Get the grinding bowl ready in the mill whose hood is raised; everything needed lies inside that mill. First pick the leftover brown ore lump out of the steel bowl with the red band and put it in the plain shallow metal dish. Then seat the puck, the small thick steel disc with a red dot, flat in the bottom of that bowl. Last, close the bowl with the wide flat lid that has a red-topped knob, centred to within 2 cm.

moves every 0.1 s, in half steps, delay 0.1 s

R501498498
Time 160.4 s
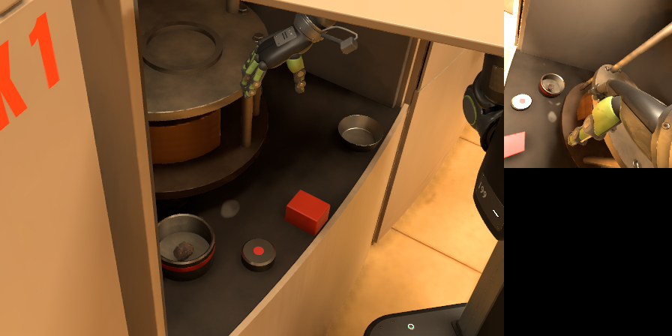C545 R522695503500600500402500480084t516498613i525600610m507602614r489602610l471598591e614637477

R501500498
R502508491501498496500
R501520479502496489500e488502503
R502536467504492481500e483502504
R506548455506490474500e475504506
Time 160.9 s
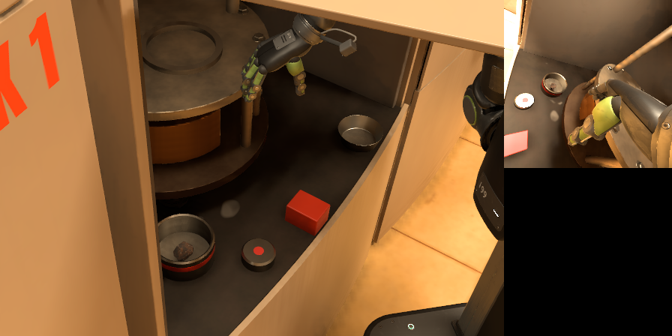C545 R522697501504600501402504479084t516498613i525600610m507602614r489602610l471598591e613637477

R510558448508488467500e468508506
R514566441509488463500e463512507
R517574434513486460500e455514509
R521574433517486459500e450516508
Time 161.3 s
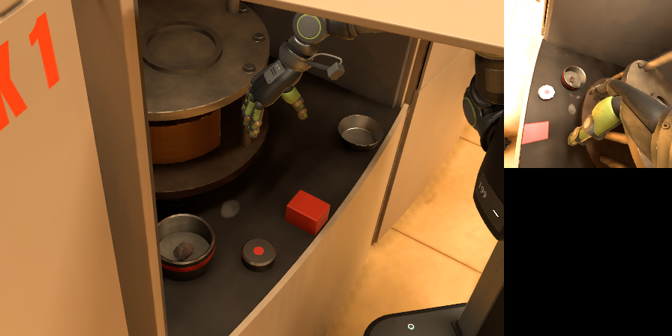C545 R524709491526596507408527472084t516498613i525600610m507602614r489602610l471598591e606639478

R523572433521486460500e449520508
R523566433522486464500e447526511
R518560432526488471500e446530513
R510552432526490479500e446532513
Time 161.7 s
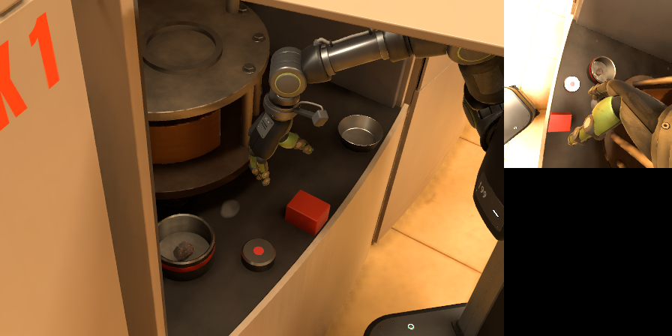C545 R529724478551583524423556469084t516498613i525600610m507602614r489602610l471598591e596643480

R500542434526492489500e446536515
R489532437523496501500e448540517
R477522438519502510500e450542516
R465512443515510519500e455544517
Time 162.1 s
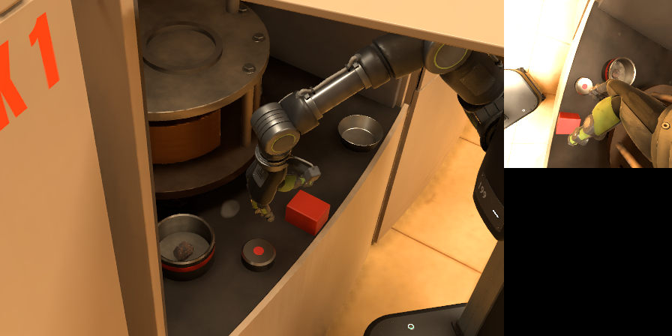C545 R529733465557572541430568477084t516498613i525600610m507602614r489602610l471598591e585651483

R454502447511518526500e457546519
R444492458504524532500e462546520
R437484468498530535500e466544521
R434480481496536536500e470544520
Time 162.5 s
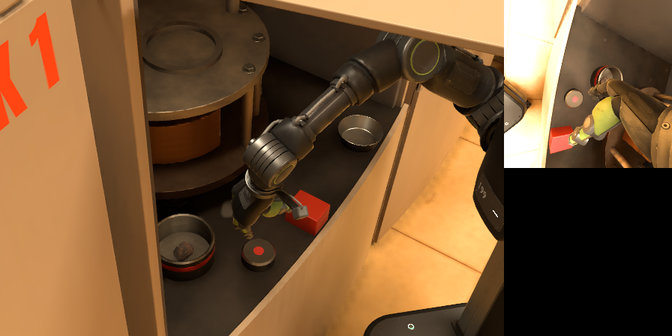C545 R521735455550576542420559489084t516498613i525600610m507602614r489602610l471598591e576660486

R431478494494540536500e472542519
R432478508492542535500e478538520
R437478520492544533500e482534519
R443480528493544529500e486534518
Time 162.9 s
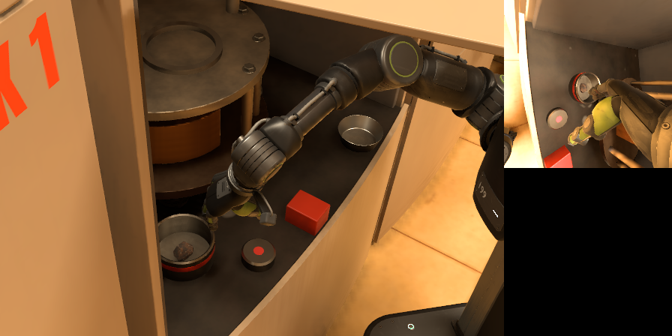C545 R505731452537589525407535514084t516498613i525600610m507602614r489602610l471598591e570669490

R450484533494538524500e487530515
R461488532495532520500e491522513
R470490530496528515500e495516512
R480494521497520511500e496512507
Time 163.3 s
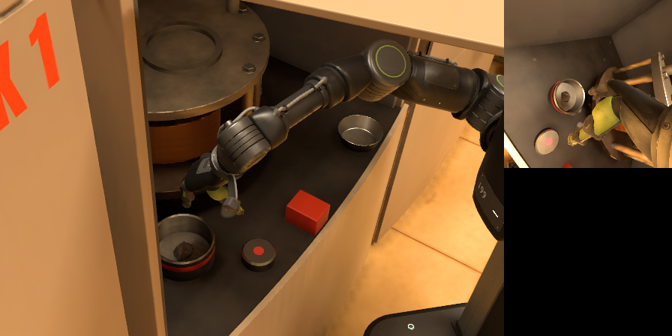C545 R494728458526596511410520539084t516498613i525600610m507602614r489602610l471598591e567675493

R491496513499510506500e497508505
hold
R502498500
hold
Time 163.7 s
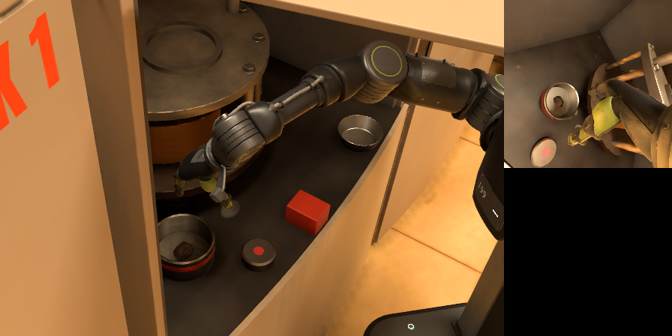C545 R491727461522597508413516547084t516498613i525600610m507602614r489602610l471598591e567677494

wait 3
R503496497
hold
R503496497
hold
hold
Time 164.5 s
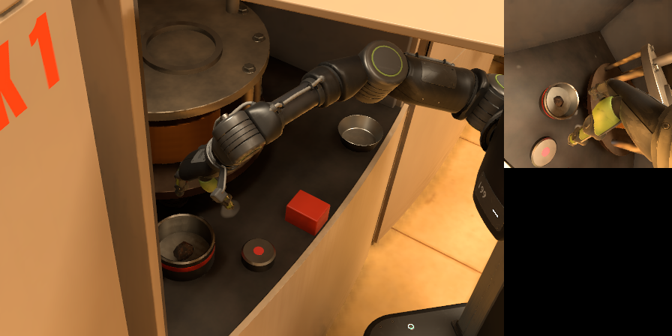C545 R491727461522597508413516547084t516498613i525600610m507602614r489602610l471598591e567677494

hold
Rr500499500
Rr499482503l500494503
Rr498455493l501471505
Ri501500500r499447469l503451490
Rr500467455l503455468
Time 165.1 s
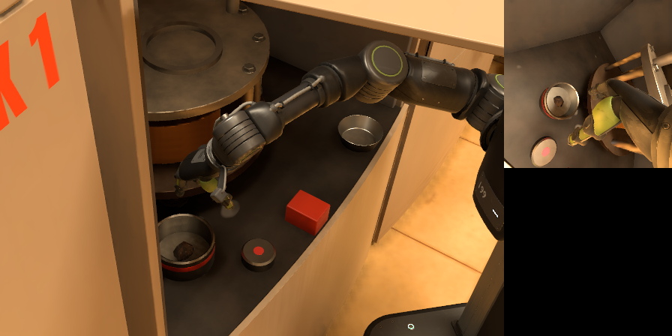C545 R491727461522597508413516547084t516498613i525600610m507602614r487568609l471578597e567677494

Rr501490465l503476466
Rr501501482l501495477
Rr501500493l500500492
R502500500l500500497
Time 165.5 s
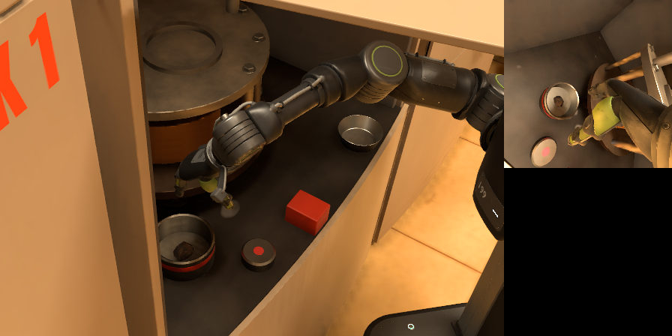C545 R491727461522597508413516547084t516498613i526600610m507602614r488547566l474543561e567677494

R504508499l500501498e500508500
R504522499e500524500
R502538500e500540500
R502550500e500546500
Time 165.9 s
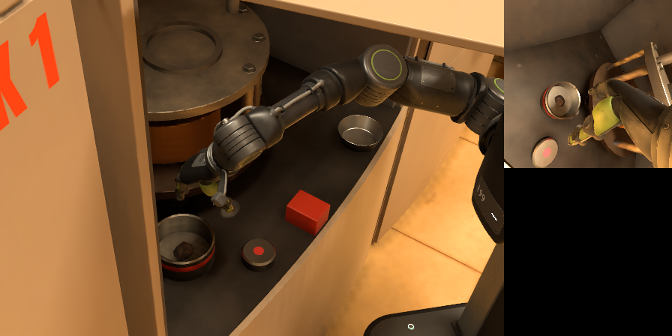C545 R491729461522597508413516547084t516498613i526600610m507602614r488546564l474544558e567679494

R502556500e498550500
R501548498e500546500
R501542498e500544500
R502536500e500540500
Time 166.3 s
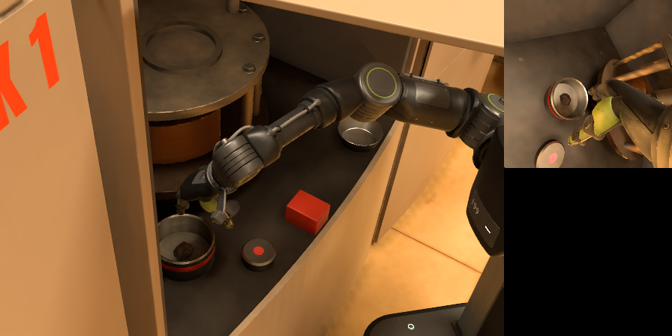C545 R491741461522597508413516547084t516498613i526600610m507602614r488546564l474544558e567689494

R502538500e500540500
R502532500e500538500
R501522498e501534498
hold
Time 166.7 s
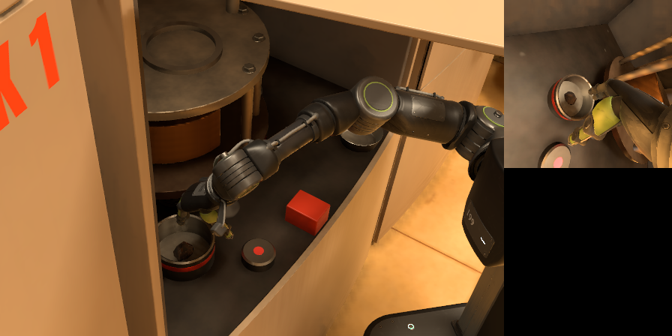C545 R491749461522597508413516547084t516498613i526600610m507602614r488546564l474544558e567697494

hold
R504496499
hold
hold
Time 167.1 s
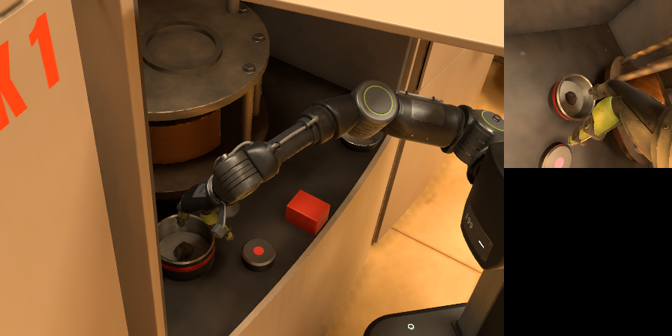C545 R491749461522597508413516547084t516498613i526600610m507602614r488546564l474544558e567699494

R479506507497502503500t500505500i500496501m500495500
R459514516493502504500t500511500i500491503m500489500
R445526520488502503500t500512500i500491503m500488500
R449532519488502503500t500511500i500493502m500489500
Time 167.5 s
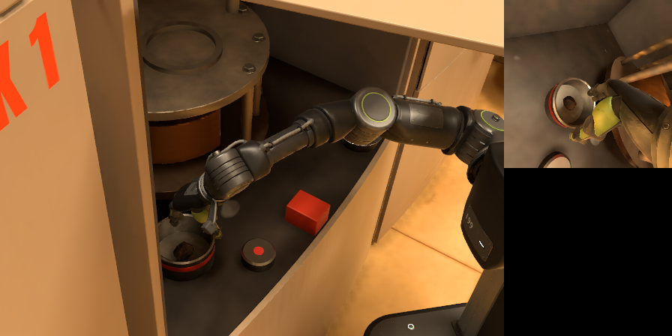C545 R487751463521598505413516547077t516503614i526596611m506597614r488546564l474544558e566701492

R468542512493502504500t500504500i500497501m500495500
R487548505t500503500i500495501m500496500
R496550501499500502500t500499500i500499500m500499500
R500550498t500505500i500497501m500497500r500500499l500500499
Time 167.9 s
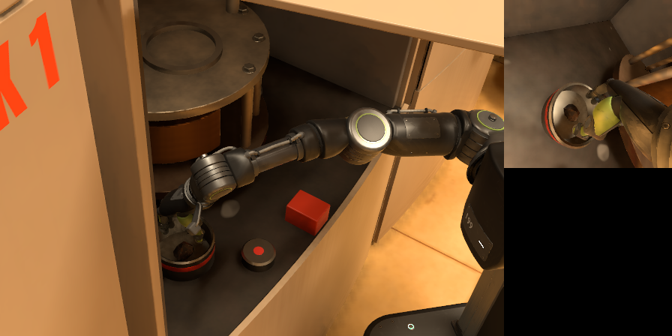C545 R479760466520598500414518547059t516512614i526587613m506587614r488546564l474544558e565709487

R501550498t500501500m500499500r499500500l500499500
R502546500t500503500i500498501m500498500l500499500
R502536500t500509499i500495501m500496500r500500498l500500499
R499534504t500502500i500499500r501500500l500501500
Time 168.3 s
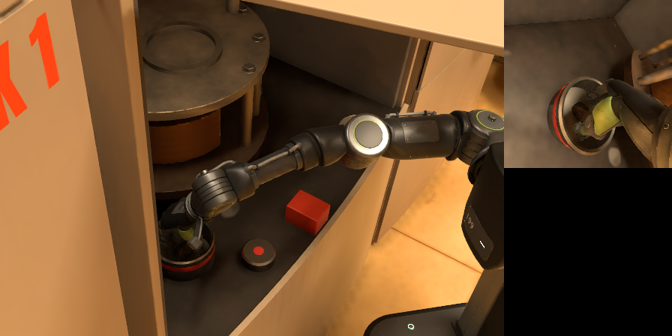C545 R479770465519598500413517547053t516515614i526585613m506583614r488546564l474543558e565713487

R499516502t500504500i500495500m500495500
Rt500504500m500495500r500500501l500500501
Ri500499500m500495500
Rt500504500m500495500
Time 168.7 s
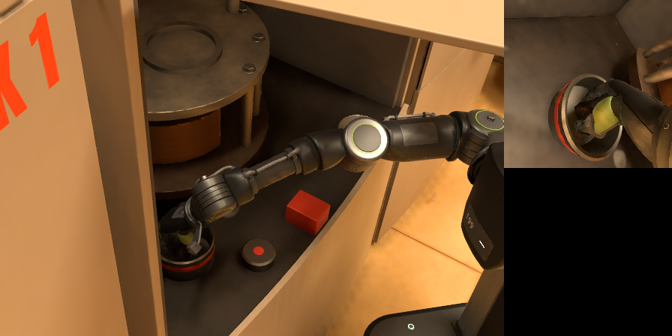C545 R479773465518598499413517547042t516521613i526581614m506576614r488546563l474544558e565715487

Rt500504500m500495500
Rt500504500m500495500
Rt500504500m500495500
Rt500504500m500495500
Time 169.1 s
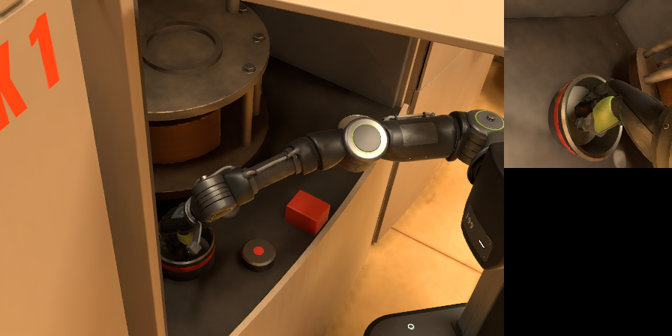C545 R479773465518598499413516547034t516525613i526581614m506570614r488546564l474544558e565715487

Rt500504500m500495500
Rt500504500m500494500
Rt500504500i500504500m500494500
Rt500503499i500503500m500498499
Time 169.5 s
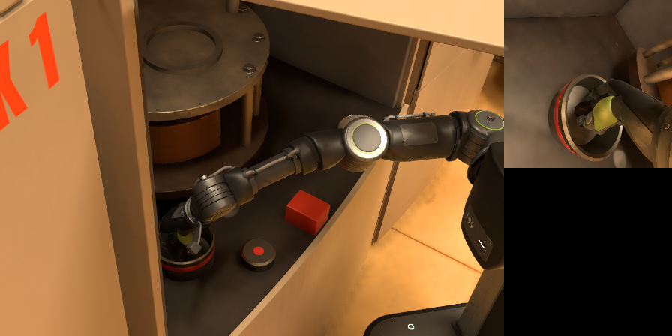C545 R479773465518598499413516547028t516529614i526581614m506565615r488546564l474544558e565715487

Rt501511496i499499500m500495497r500500498l500500499
Rt501518494i499493500m500492496l500500498
Rt502519493i499492500m500490496r500500497
Rt501517494i499492500m499488495l501500498
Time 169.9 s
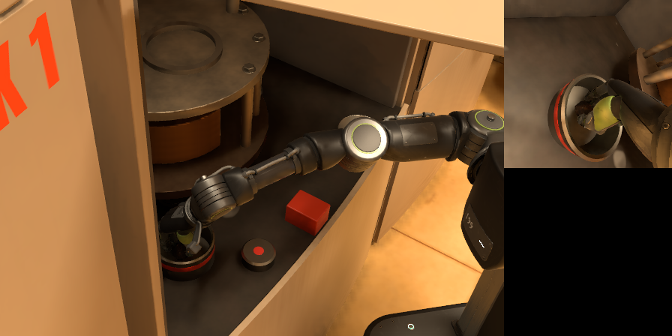C545 R478773466518598499413516547024t517533612i525580614m507566615r488546562l474544557e565715487

Rm499487495r500500498l501500498
Ri500497500m499486495r500500498
Rt501517494r500500498l500500498
hold
R506500499m500486495r500500498l500500498
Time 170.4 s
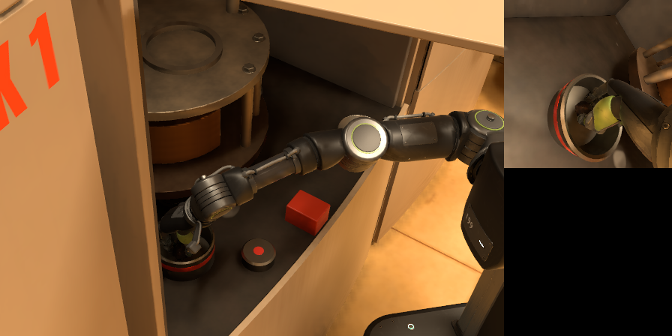C545 R478773466519598499413517547022t517533612i525576614m506565615r488546559l475544554e565715487

R506482499
R504458499
R502430500t500514495i501500500r500501498
R503418497t499511497i501502500m498487495l500501499
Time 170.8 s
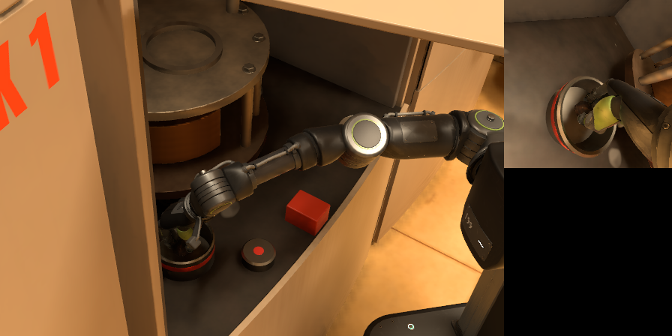C545 R479768466519598499414518547021t517533612i525575614m508566615r488546557l475544552e565713487

R503430497
R502452500t499507498i500502500m498490496r500501499
R502476500t500506498i499502500m499491497
hold
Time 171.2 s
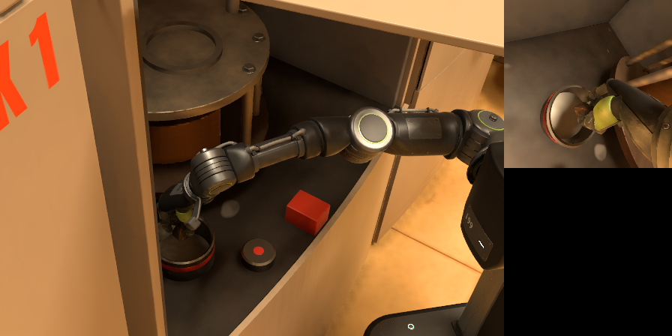C545 R479756466519598499414518547023t516532613i526577614m507565615r488547556l475545551e566708486

Rt500508498m500492497l499501500
hold
R504496501
R517494512500502500500e495482548
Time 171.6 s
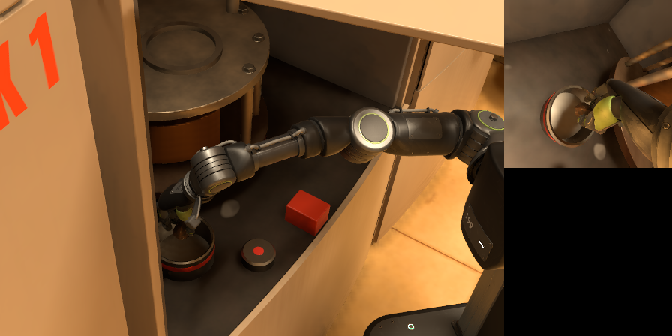C545 R479755465520598499414518547025t516531613i525578614m506564615r488548555l474546551e566707485

R531490525500506500500e499470581
R549486540500510500500t501510497
R566486552500514500500t501512497i500499500m500491497
R583488562500516500500t502515495i500497500m500490496
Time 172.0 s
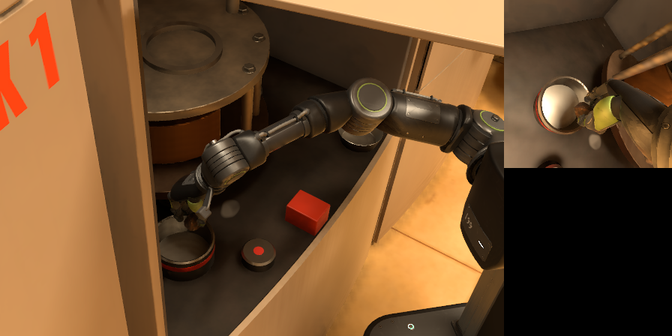C545 R486753471519598498416517551024t516531613i525578614m506565615r488548555l474546551e566702499

R591490568500520498500t502516495i500496500m499489496e539474608
R591492570500520498500t502517494i500496500m499487495e543486599
R587494571501522498500t501518494i500497500m499486494e549494591
R588496573501522498500t501519493i500496500m500484494e551500584
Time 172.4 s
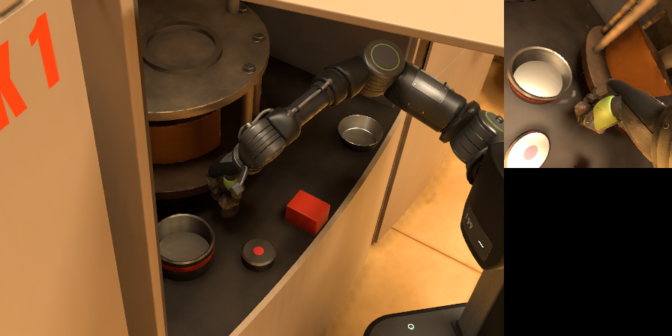C545 R502752484518598496422517561021t517533613i525575614m506565615r488548555l474546551e574695522

R586498576501524496500e554510579
R584498576500524498500e560520576
R585500578501524498500e566532575
R585500578501524498500i500499500m497483493
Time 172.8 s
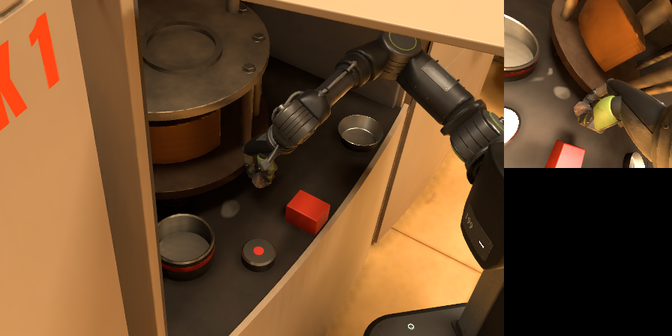C545 R521751501516598492435517574020t517533613i525573614m509565616r488548555l474546551e586697539

R583500579501524496500
R583502579501524496500
R583502579501524498500
R577502572501522498500
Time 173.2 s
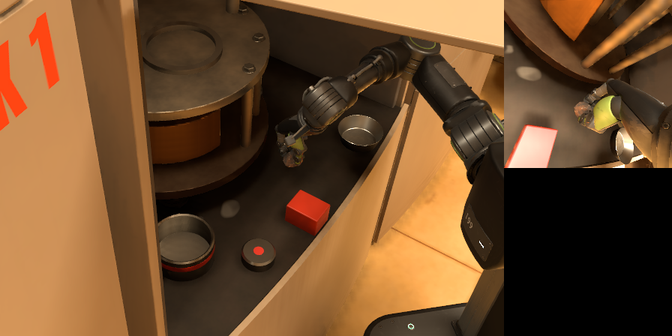C545 R538751517515598489448517584020t516533613i525573614m507565616r488548555l474546551e601708553

R556502552501516496500e552556518
R537502534501512496500
R529502528501510498500e533512508
R529500528501508498500
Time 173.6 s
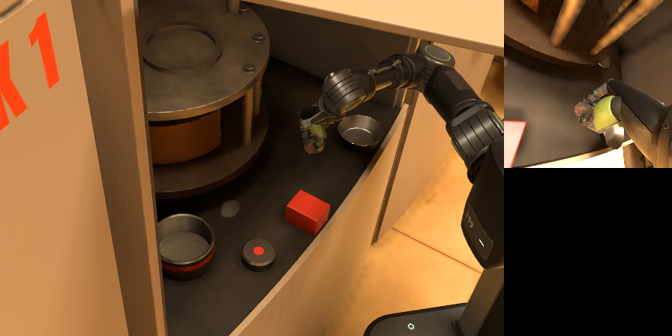C545 R549752527515598487458518589020t516533613i525573614m506565616r488548555l474546551e613721557

R532500529501508498500e541490508
R543498543502514500500e559494506
R564500561502518500500e585504502
R580502575500522500500t503519494e610506494
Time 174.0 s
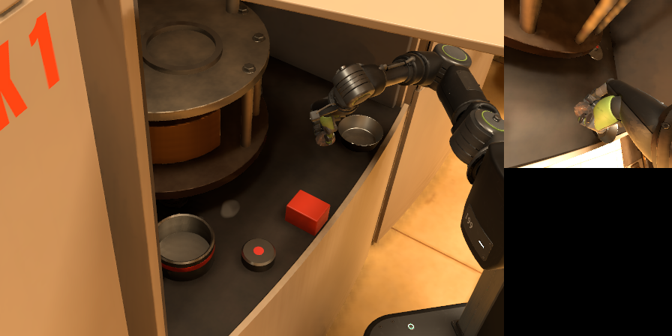C545 R557752535514598487465517592020t516533613i525573614m506565616r488548555l474546551e622721559

R583504577500522498500e614492485
R577508572501520498500e612480477
R569514563502518500500e600466470
R554514551502516500500e577468469
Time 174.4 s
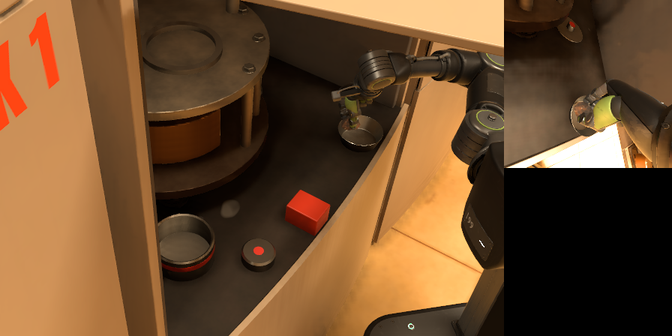C545 R574754551512598485479518596020t517533614i525573614m506565616r488548555l474546551e646720556

R535512535500512500500e550480477
R519510518t501518493
Rt501516494i500499500m499484493
Rt501513496i500501500m499486494
